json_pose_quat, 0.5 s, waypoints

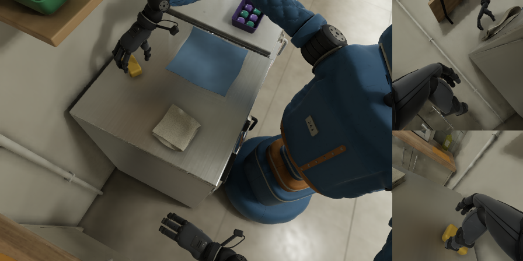R 659 -457 931, 9 4 -99, 94 33 10, 75, tips 16 1 124, 28 92 125, 6 92 125, -17 92 121. L 677 94 810, 40 -42 -82, -51 64 -57, 52, tips 17 -12 124, 27 -81 124, 6 -81 124, -16 -81 121. Camera 694 107 1618, -21 -34 -92, -94 32 9
{"right": {"position": [0.659, -0.457, 0.931], "rotation": [0.027, 0.579, 0.814, 0.044], "gripper": 0.075, "thumb": [0.016, 0.001, 0.124], "index": [0.028, 0.092, 0.125], "middle": [0.006, 0.092, 0.125], "ring": [-0.017, 0.092, 0.121]}, "left": {"position": [0.677, 0.094, 0.810], "rotation": [0.121, -0.324, 0.897, -0.275], "gripper": 0.052, "thumb": [0.017, -0.012, 0.124], "index": [0.027, -0.081, 0.124], "middle": [0.006, -0.081, 0.124], "ring": [-0.016, -0.081, 0.121]}}

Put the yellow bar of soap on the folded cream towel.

{"right": {"position": [0.671, -0.487, 0.926], "rotation": [0.017, 0.613, 0.789, 0.021], "gripper": 0.074, "thumb": [0.017, 0.001, 0.124], "middle": [0.006, 0.093, 0.125], "ring": [-0.016, 0.092, 0.121]}, "left": {"position": [0.678, 0.095, 0.811], "middle": [0.006, -0.082, 0.124], "ring": [-0.016, -0.082, 0.121]}}
